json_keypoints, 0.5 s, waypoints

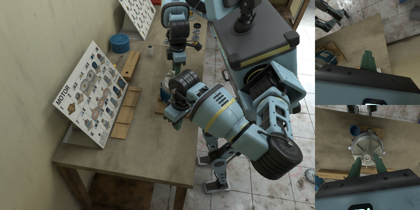R 363 17 216, 0 0 -100, -9 100 0, 38. L 402 333 230, 3 -3 -100, 74 67 0, 0. Base. Camera 521 858 927, -6 -67 -74, -100 8 1
{"right": {"points": [363.5, 16.4, 335.5, 366.1, -12.0, 215.4, 360.7, 45.7, 215.7]}, "left": {"points": [398.8, 336.9, 350.3, 409.4, 340.0, 230.4, 394.5, 326.5, 230.4]}, "base": [0.0, 0.0, 0.000]}

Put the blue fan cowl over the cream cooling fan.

{"right": {"points": [395.1, -28.4, 363.4, 441.7, -58.8, 253.2, 442.8, -0.8, 252.9]}, "left": {"points": [427.6, 239.6, 350.1, 469.9, 226.6, 238.1, 459.8, 209.3, 238.1]}, "base": [0.1, 0.0, 0.000]}
